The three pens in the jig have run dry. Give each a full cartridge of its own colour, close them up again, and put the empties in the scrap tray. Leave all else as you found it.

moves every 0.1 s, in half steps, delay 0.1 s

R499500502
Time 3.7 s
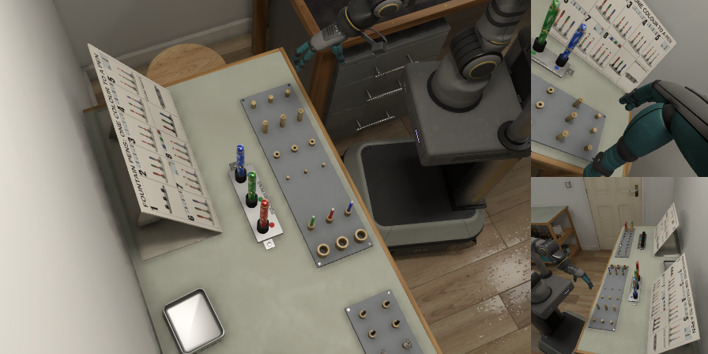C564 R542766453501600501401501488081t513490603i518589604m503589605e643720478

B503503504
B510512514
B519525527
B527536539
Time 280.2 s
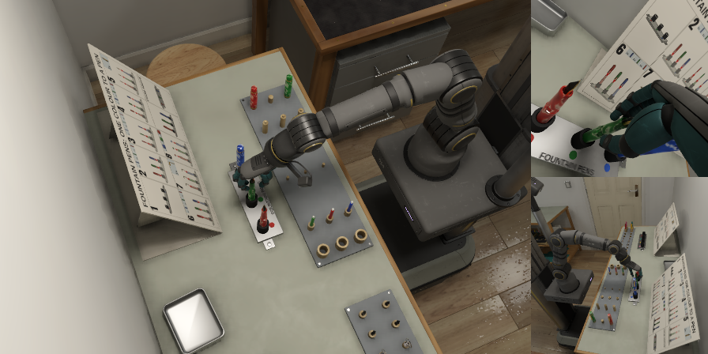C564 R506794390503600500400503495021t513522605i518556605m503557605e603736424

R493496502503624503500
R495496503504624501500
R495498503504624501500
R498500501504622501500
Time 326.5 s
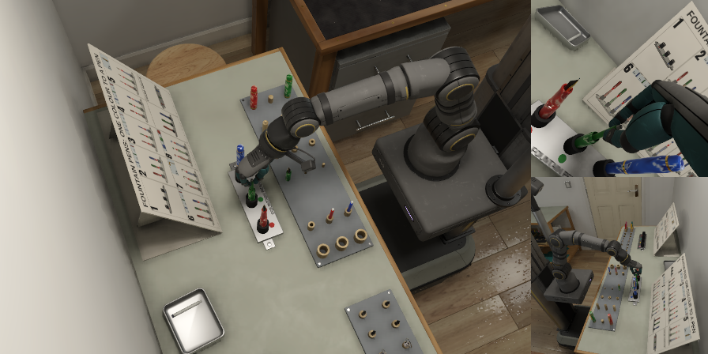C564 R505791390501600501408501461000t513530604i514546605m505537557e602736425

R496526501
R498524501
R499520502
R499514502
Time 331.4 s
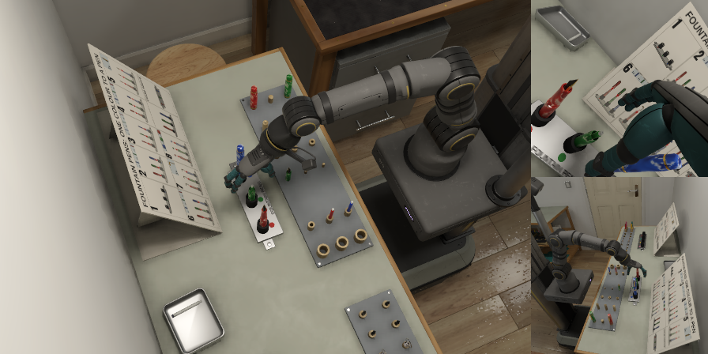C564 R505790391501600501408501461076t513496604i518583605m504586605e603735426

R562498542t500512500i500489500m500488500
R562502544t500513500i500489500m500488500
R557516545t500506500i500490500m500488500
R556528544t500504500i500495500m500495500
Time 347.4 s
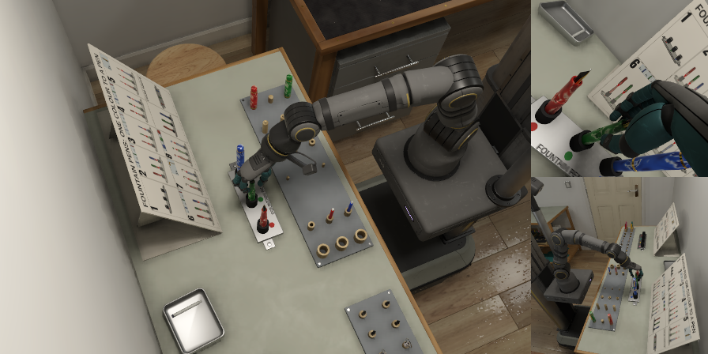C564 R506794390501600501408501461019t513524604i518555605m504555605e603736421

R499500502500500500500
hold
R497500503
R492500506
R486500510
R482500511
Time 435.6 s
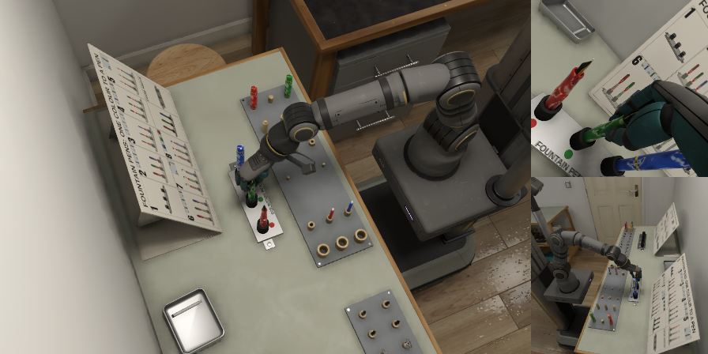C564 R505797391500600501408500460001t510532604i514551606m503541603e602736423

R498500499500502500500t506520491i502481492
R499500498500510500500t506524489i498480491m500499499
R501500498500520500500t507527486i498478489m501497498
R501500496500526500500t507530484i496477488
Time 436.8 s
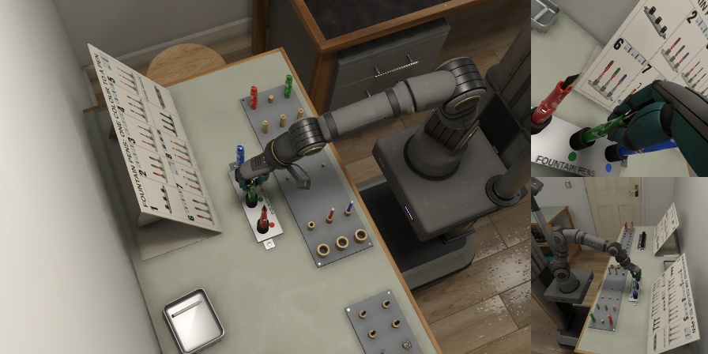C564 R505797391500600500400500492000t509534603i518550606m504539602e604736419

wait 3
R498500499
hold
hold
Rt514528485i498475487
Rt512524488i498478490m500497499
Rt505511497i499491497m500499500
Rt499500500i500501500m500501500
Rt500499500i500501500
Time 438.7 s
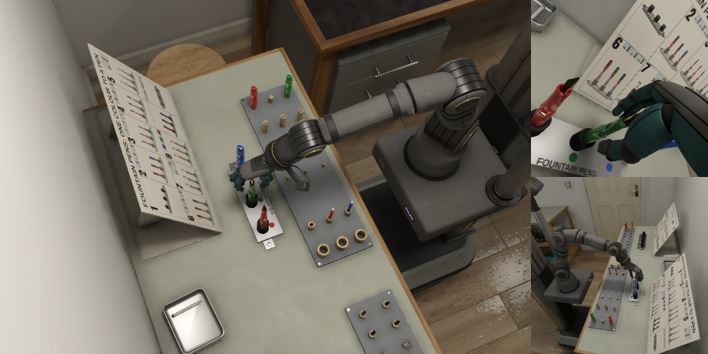C564 R505797390500600500400500494037t512515604i518565605m504566604e604736419

hold
R500498500m500498500
R500494500
R500486500500494500500
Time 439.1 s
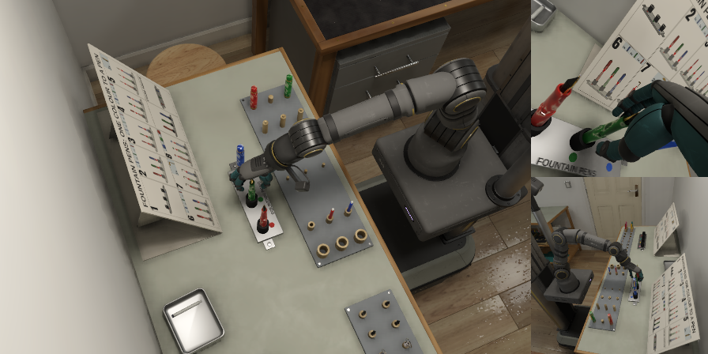C564 R505797390500600500400500494037t512514605i517564606m503565605e604736419

R500474500500488500500
R499458502500478500500
R499442504500468500500
R499430502500460500500
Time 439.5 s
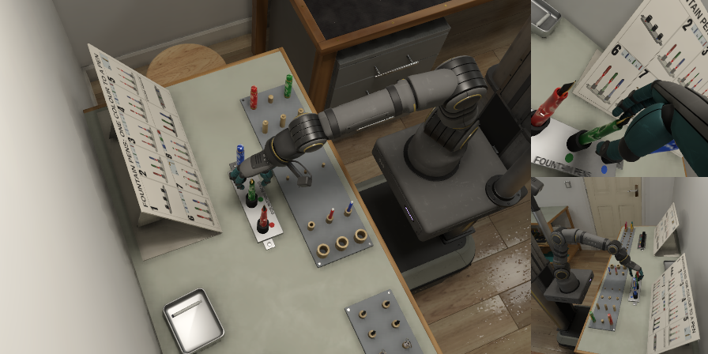C564 R505793390500600500401500487037t512514605i517564606m503564605e605735420

R499424502500458500500
R507428512500462500500
R516436530498470499500
R527450554498480499500
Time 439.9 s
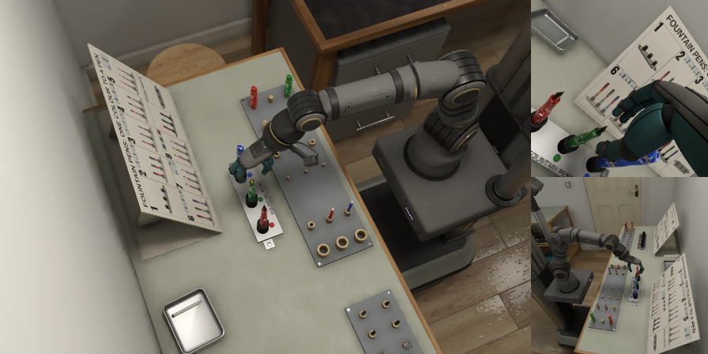C564 R506781391500600501406500466037t512514605i517564606m503564605e605735423

R535466578
R539478591
R540484600
R540486602
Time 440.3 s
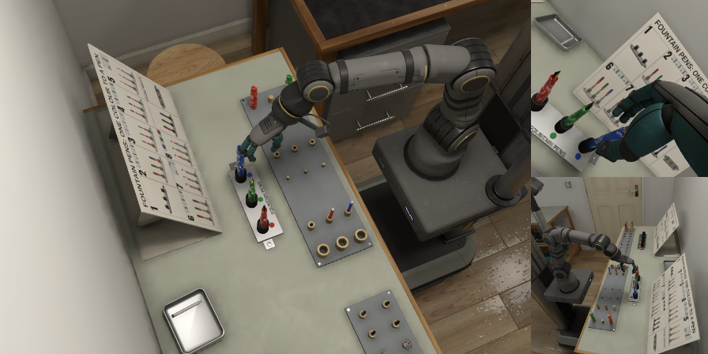C564 R511776403500600500408500460037t512514605i517564606m503564605e610733429

R538490602
R532498600
R528510601
R525522602
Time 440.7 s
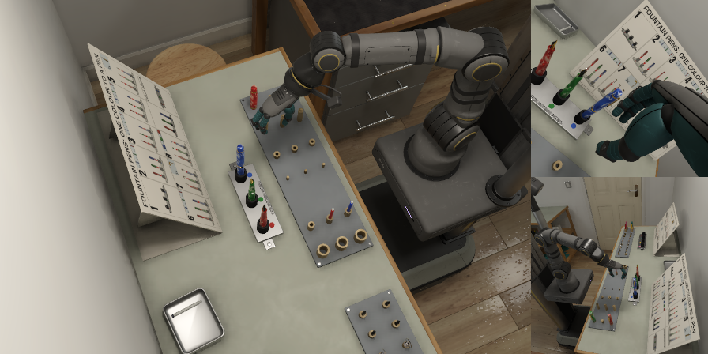C564 R517775419500600500408500460037t512514605i517564606m503564605e617732435

R525532604
R523536601
R523540601
R525538597
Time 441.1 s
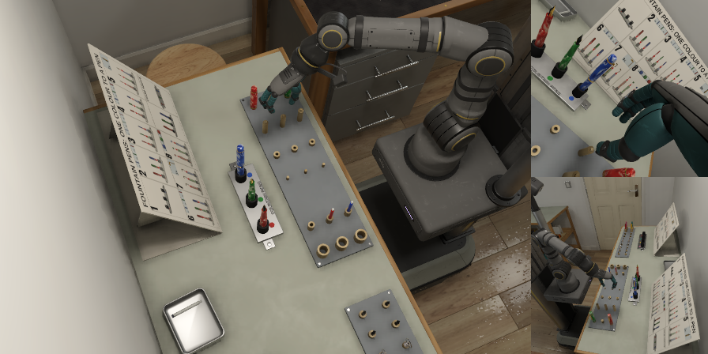C564 R521779435500600500408500460037t512514605i517564606m503564605e621732438

R526538598
R526536598
R526536600
R521542596
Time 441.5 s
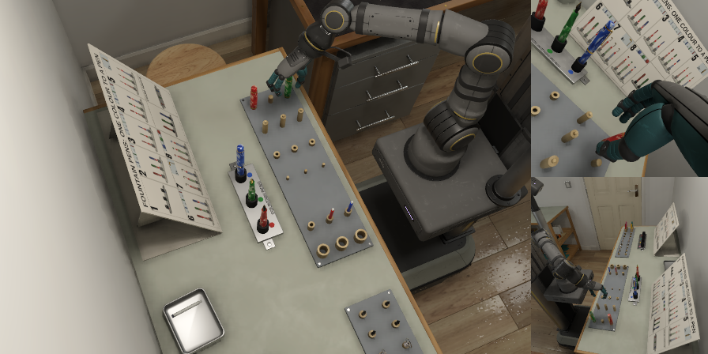C564 R525785450500600500408500460037t512514605i517564606m503564605e622732439

R515552588
R503570572
R495584557
R491586537
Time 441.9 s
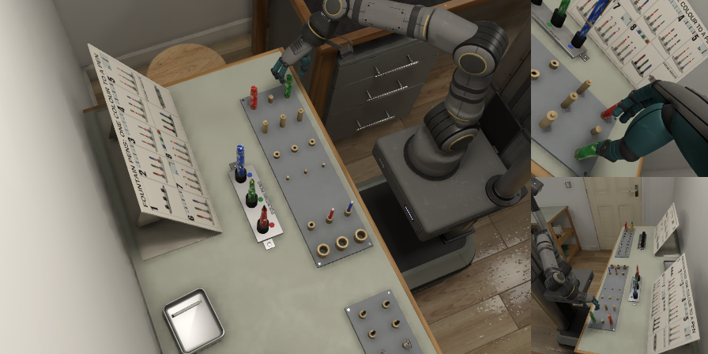C564 R527794464500600500408500460037t512514605i517564606m503564605e617732438

R493578523
R496560511
R498544506
R498528501
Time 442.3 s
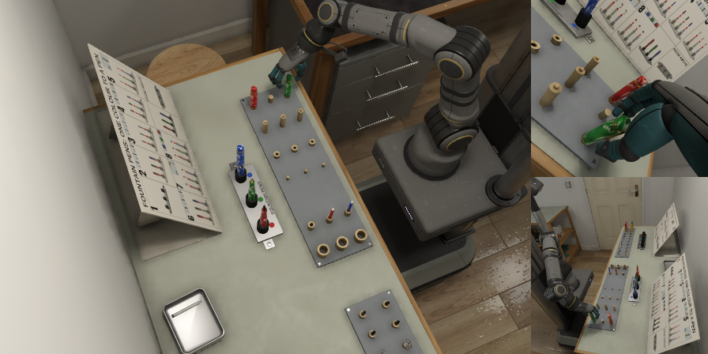C564 R527806467500600500408500460037t512514605i517564606m503564605e608733436

hold
R498506499
hold
hold
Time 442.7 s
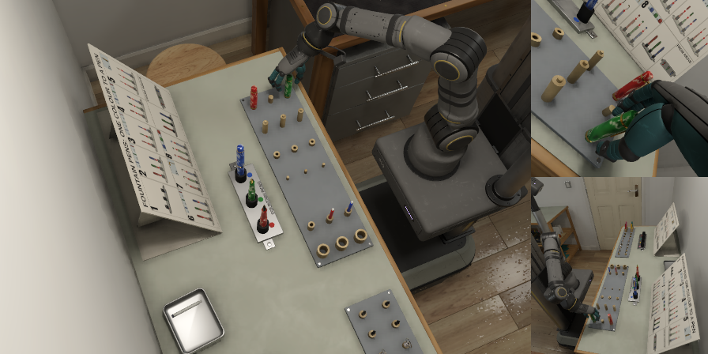C564 R526808468500600500408500460037t512514605i517564606m503564605e606734436

R501496496502500501500t500503500i500497500m500498500
R502494494504502501500t500505499i500497499m500499500
R504492493t501515497i500491498m500496499
R504492495t500503500i500498500m500499500
R503494497t501511498i500492499m500496499
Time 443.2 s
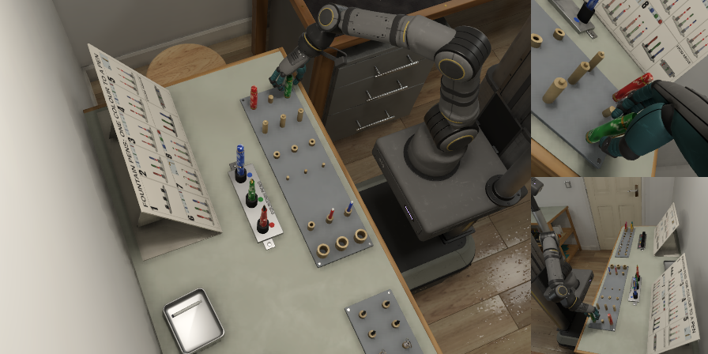C564 R527808467500600501408500461024t513523604i517558604m503562605e608733436

Rt500494501i500503501m500499501
hold
hold
hold
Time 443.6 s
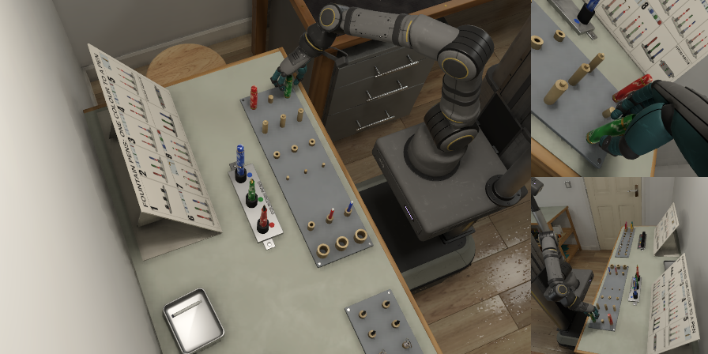C564 R527807467500600502408500461027t513520604i517559605m503561605e609733436

hold
Rt500504500i500496500m500496500
Rt500506500i500494500m500494500
Ri500494500m500494500
Rt500505500i500494500m500494500
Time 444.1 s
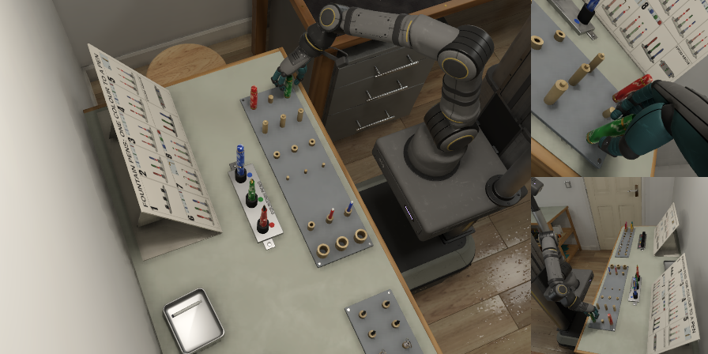C564 R527807467500600502408500461023t513521604i517557606m503557606e609733436

Rt500504500i500494500m500494500
Rt500504500i500494500m500494500
Rt500499500m500498500
Rt500507498i500495498m500498498
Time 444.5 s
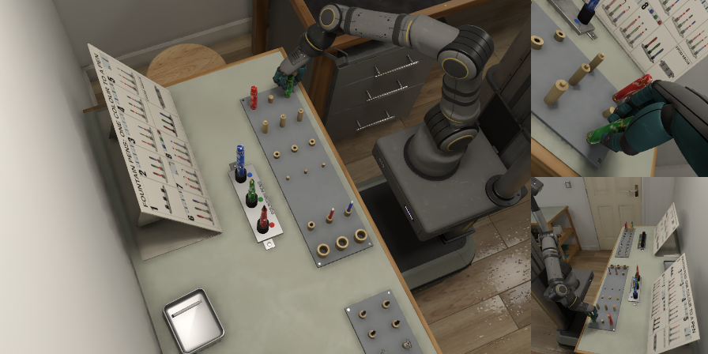C564 R527807467500600502408500461013t513525605i518551606m503551606e609733436

Rt501514495i500492496m500496497
Rt502519493i499490495m500494497
hold
Rt500511497i500494498m501495498
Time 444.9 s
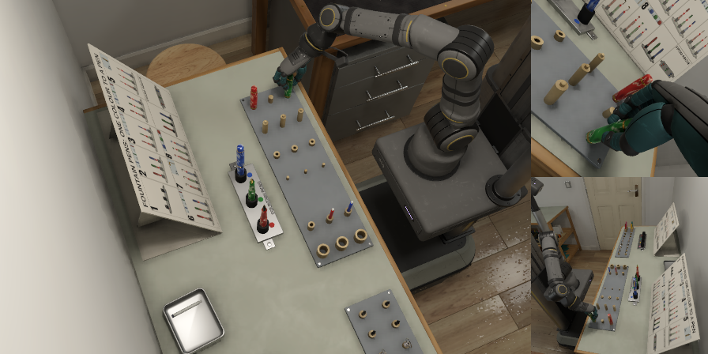C564 R527807467500600502408500461010t513527604i518548605m503551605e609733436

Ri500494498
hold
hold
R500494500
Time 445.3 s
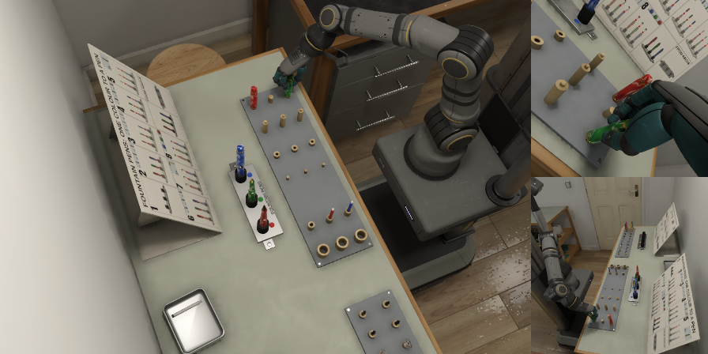C564 R527807467500600502408500461010t513527604i518548605m504551605e609733436

R500490500
R500482500
R500472500
R498454493
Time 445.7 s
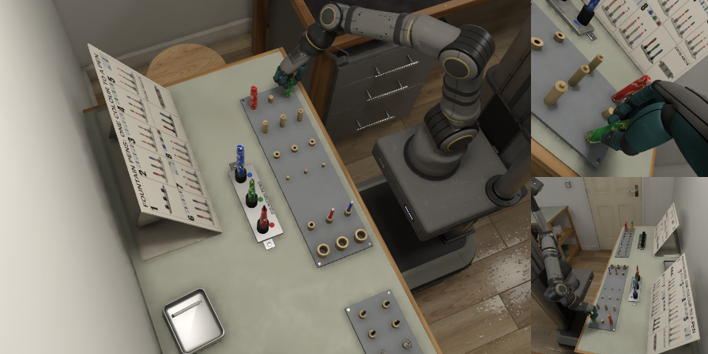C564 R527806467500600502408500461010t513527604i518548605m504551605e610733436

R495436484
R490430465
R484430449
R479436437
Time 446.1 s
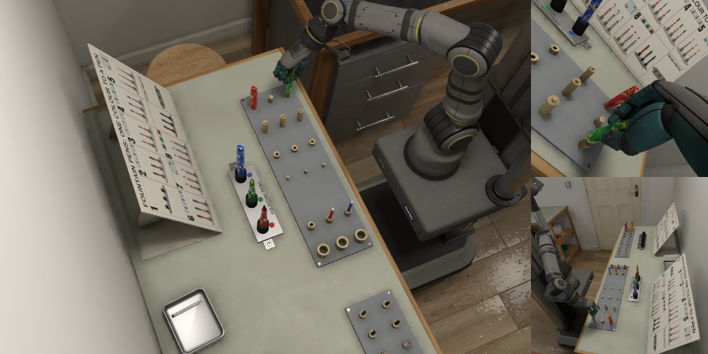C564 R527798465499600502408500461010t513527604i518548605m504551605e615732437

R479438433
R478442428
R479444425
R480450421
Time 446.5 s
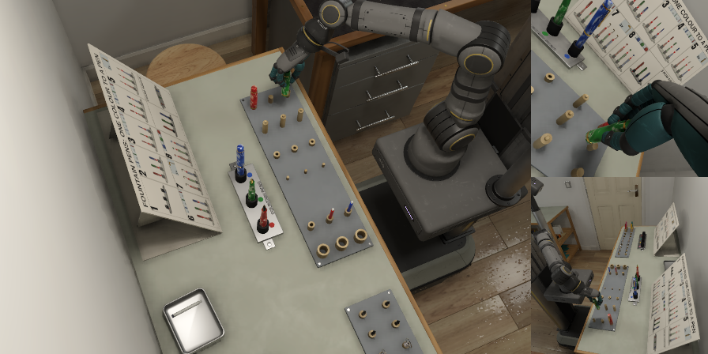C564 R524788455500600502408500461010t513527604i518548605m504551605e619732438

R483458418
R487466412
R491472412
R492478410
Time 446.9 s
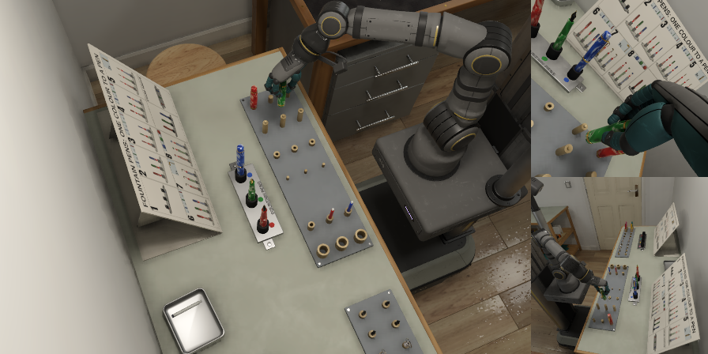C564 R521781442500600502408500461010t513527604i518548605m504551605e621732438

R490478409t501513496
R488478409t501512496i500495499
R489476407
R489476405
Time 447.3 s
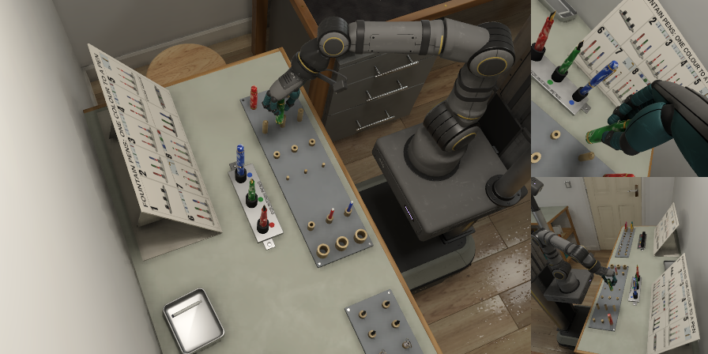C564 R520777428500600502408500461010t513527604i518548605m504551605e621732437

R489476405
R491476405
R490474409
R486476410
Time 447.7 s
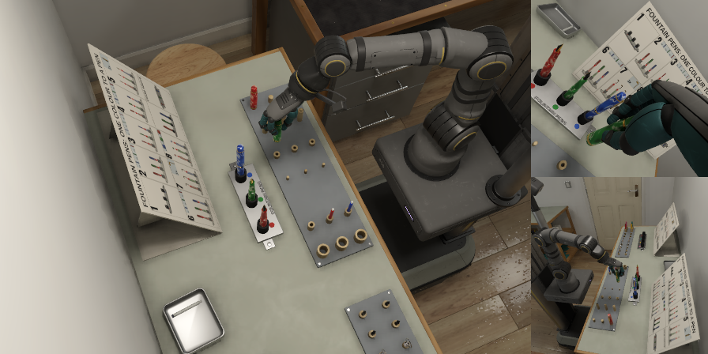C564 R518773413500600502408500461009t514528604i518548605m504551605e619732435

R478480414
R464486420
R450494430
R447498448
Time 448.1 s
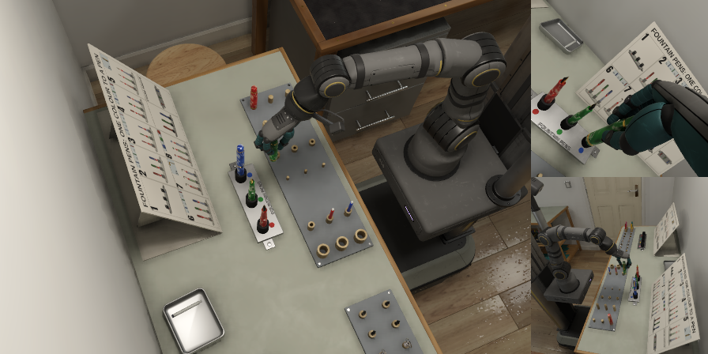C564 R516770399500600502408501461009t514528604i518548605m504551605e614732431

R450502460
R460502473t500512496i499493497m500493497
R468502480t500510497i499495498
hold
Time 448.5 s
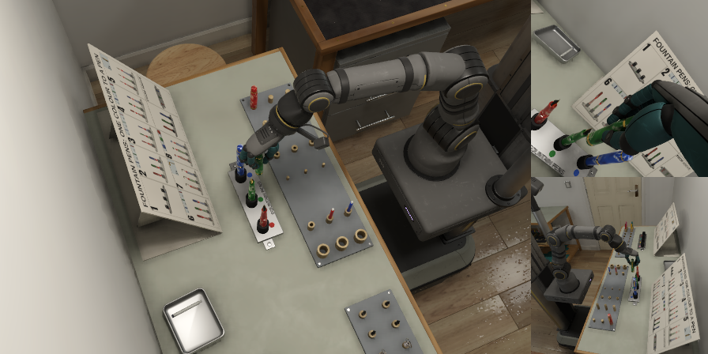C564 R508770391500600502408501461009t514528604i518548605m503551605e605735425

R489500495
hold
hold
hold
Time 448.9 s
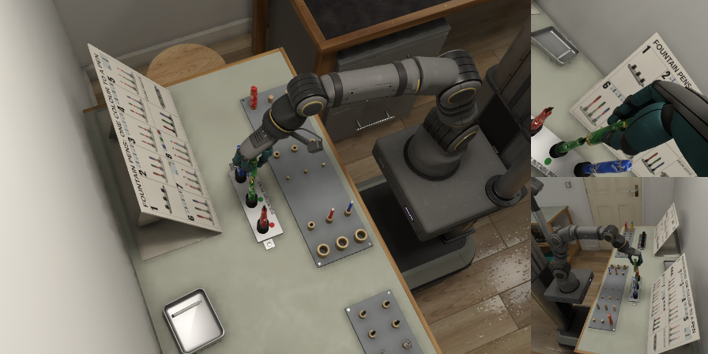C564 R505770390500600502408500461009t514528604i518548605m503551605e603735423

R499502498
R497504495502500501500
R497510495
R497514497
R498520499
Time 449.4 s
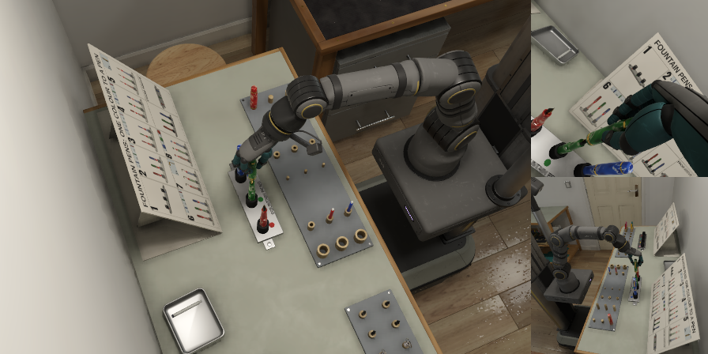C564 R505771389499600502408500461009t514528604i518548605m503551605e603736423

R499524502
R499524502
R499520502
R500514500
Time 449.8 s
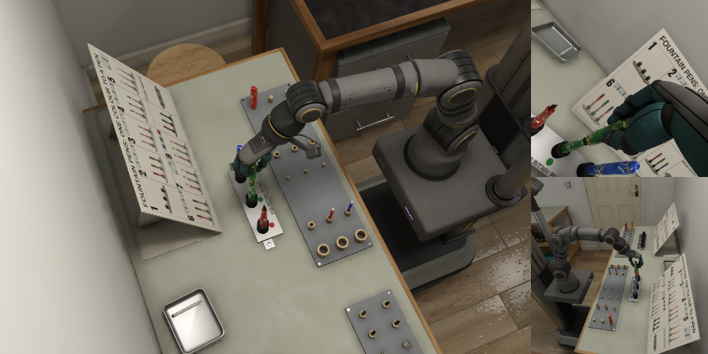C564 R505774389499600503408500461009t514528604i518548605m503551605e603735423

hold
hold
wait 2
R498502501
R498508501
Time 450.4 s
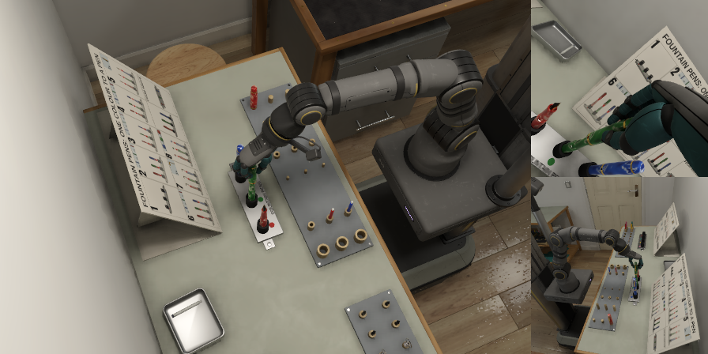C564 R505776389499600503408500461009t514528604i518548605m503551605e603735423

R498512499
R498514499
R500514500
R499514502
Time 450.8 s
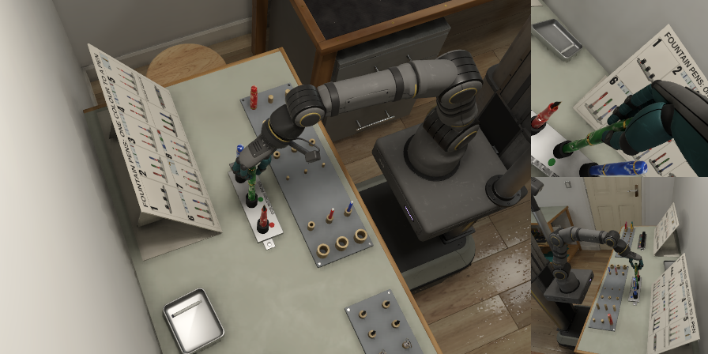C564 R505778389499600503408500461009t514528604i518548605m503551605e603735423

R498512501
R498512501
R498514501t499511496
R500514500
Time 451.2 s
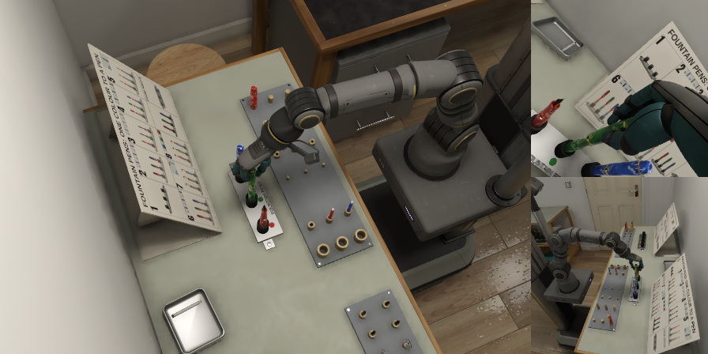C564 R505780389499600503408500461009t514528604i518548605m503551605e603735423

R500514500
R500514500
R500514500
R500514500
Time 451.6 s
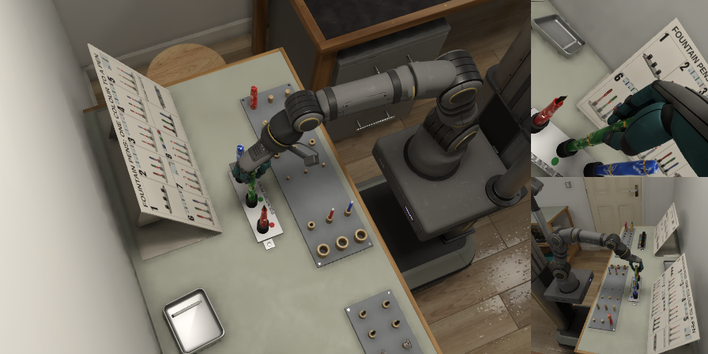C564 R505782389499600503408500461009t513528604i518548605m503551605e603735423

R500514500
R498514499
R498514499
R498516501
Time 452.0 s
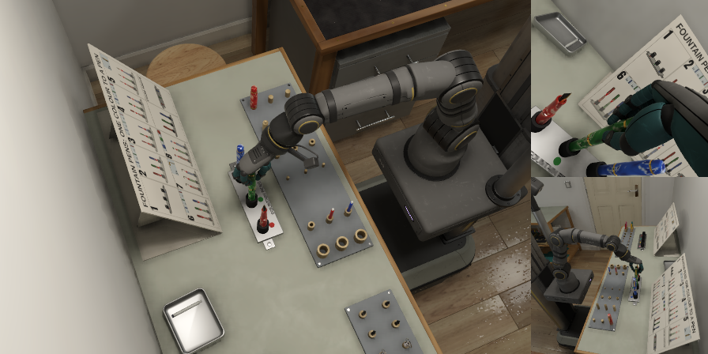C564 R505784389499600503408500461009t513528604i518548605m503551605e603735423

R498516501
R498514501
R500514500
R500512500
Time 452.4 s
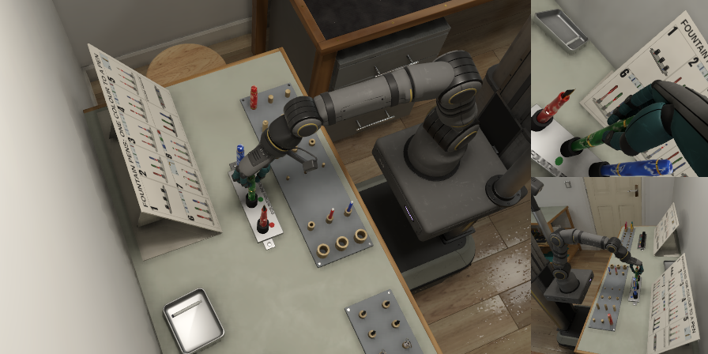C564 R505787389499600503408500461009t513528604i518548605m503551605e603735423

R500514500
R499514502
R499512502
hold
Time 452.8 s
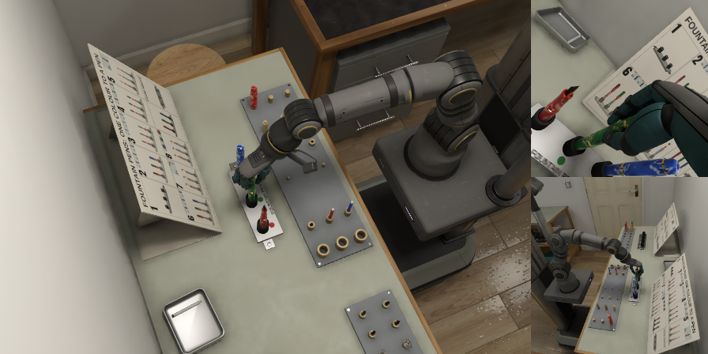C564 R505789389499600503408500461009t513528604i518548605m503551605e603735423

R499506502t500512496i499494498m501493497
Rt500514496m501492497
R498500499t500516494i499493497
hold
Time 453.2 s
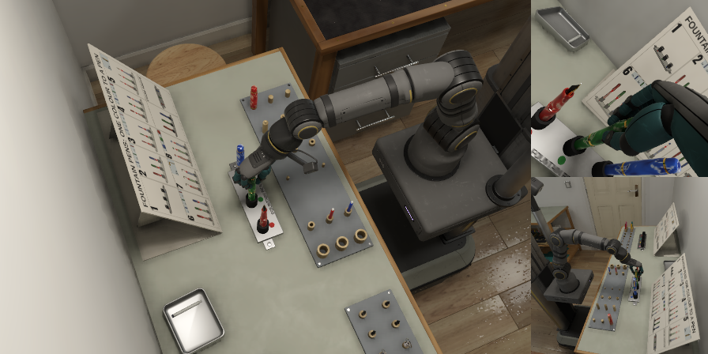C564 R505789389499600502408500461009t513528604i517547605m503551605e603735423

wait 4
Rt500511497i500496499m500494498
Rt500503499i500499499m500498499
Rt500499500i500501500m500501500
Rt500499500i500501500m500502500
Rt500499500i500502500m500502500
Rt500499500i500503500m500503500
Rt500494500i500508500m500507500
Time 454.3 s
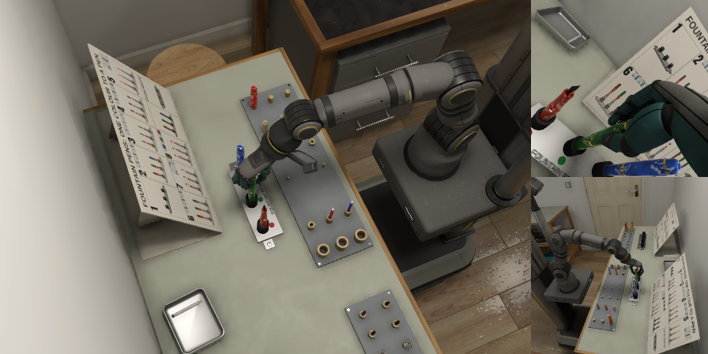C564 R505789389499600503408500461013t513525604i517549604m503553605e603736423

R499500502t500487500i500514501m500511500
Rt500488500i500513501m500510500
Rt500494500
hold
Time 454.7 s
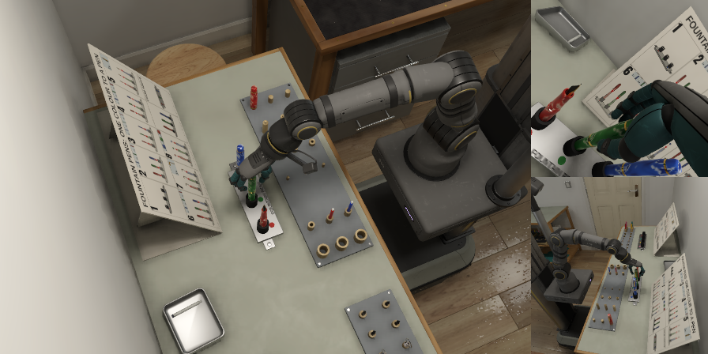C564 R505789389499600503408500461035t513515604i517561605m503563605e603735423

hold
Ri501501500
hold
R497500503
R495500509
R490500518
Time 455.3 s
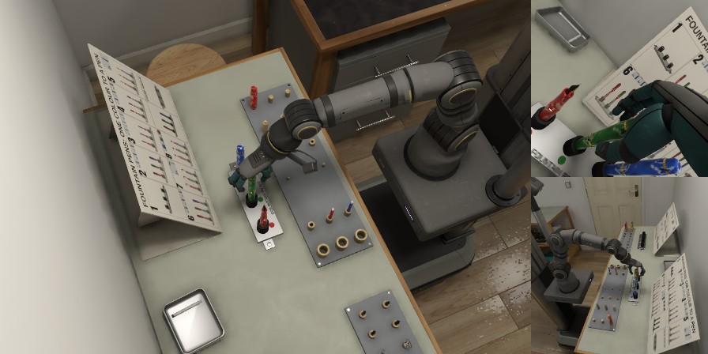C564 R505789389499600503408500461039t513513604i518565605m503565605e603735423

R486498531
R483496541
R481494549
R480496550498500499500
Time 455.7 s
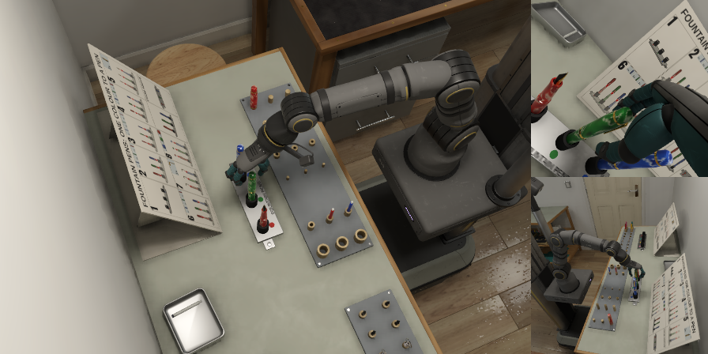C564 R503789394499600503408500461039t513513604i518565605m503565605e602736424

R483498549
R483500547
R483500541
R485500535
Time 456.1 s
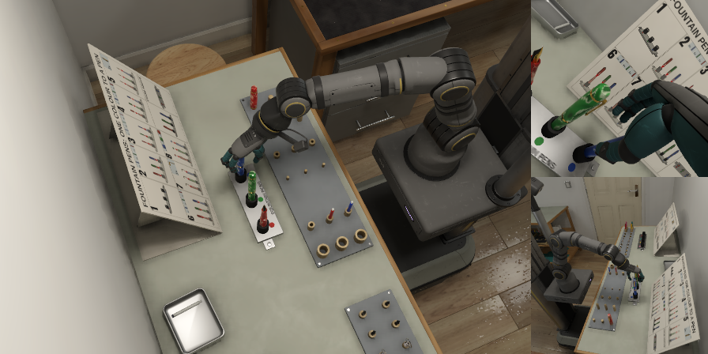C564 R500789401500600502408500461039t513513604i518565605m503565605e601736425

R488500526
R492500519
hold
hold
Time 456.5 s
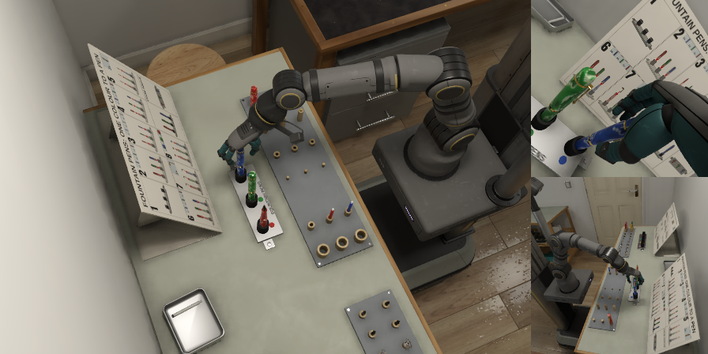C564 R499789405500600502408500461039t513513604i518565605m503565605e599736426

hold
Ri500499500m500499500
R497500503t500502500i500498500m500498500
Rt500505500i499496500
R499502504t500502500i500498500m500498500
Rt500502500i500498500
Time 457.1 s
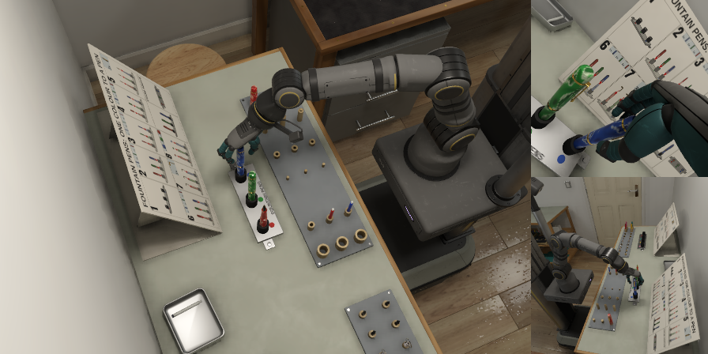C564 R498789406500600502408500461035t513516604i518562605m503564605e599736426

R499500502t500508499i500494499m500496499
Rt500501500i500499500m500499500
Rt500506499i500495499m500497499
Rt500498500i500502500m501500500
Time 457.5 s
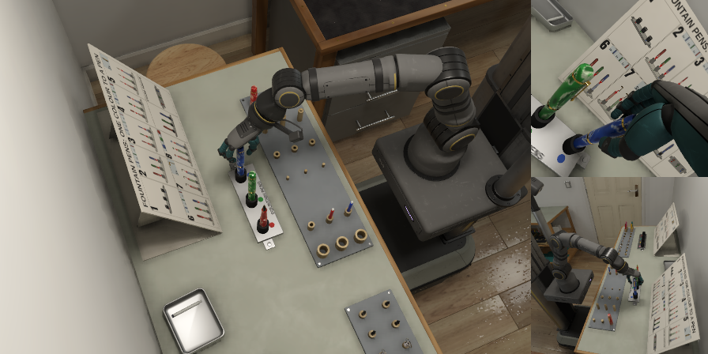C564 R498789406500600502408500461026t513521604i518558605m503560605e599736426

hold
Rt500497501m500500501
Rt500501501i500498501m500498501
Rt500504500i500496500m500495500
Rt500505500i500495500m500494500
